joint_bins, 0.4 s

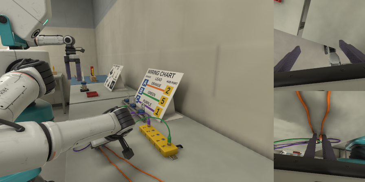R joints 102 130 -122 131 -61 68 94, 212 -296 20, 19 73 -66, -97 25 0, 18. L joints -41 133 57 102 121 -90 45, 427 258 218, 0 0 -100, 0 -100 0, 128. Torso joints 332. Base. Camera -101 -761 363, 75 62 -23, 63 -77 -2

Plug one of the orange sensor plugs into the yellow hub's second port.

127 127 125 130 127 124 130 0 128 128 128 128 128 128 128 255 128 128 128 128
